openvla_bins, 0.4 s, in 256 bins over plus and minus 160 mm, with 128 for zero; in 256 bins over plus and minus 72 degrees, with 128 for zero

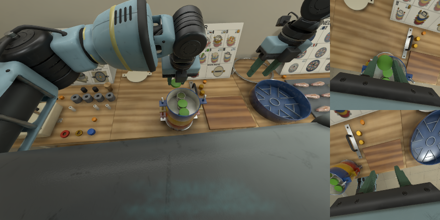R 358 -143 420, 0 49 87, 100 -5 3, 52. L 44 -113 435, -2 22 98, 100 -6 3, 41. Base. Head -6 60. Camera 551, 0 -50 -87

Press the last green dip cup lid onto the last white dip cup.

128 128 128 128 128 128 121 151 152 155 128 128 127 73 128 128 128 128 128
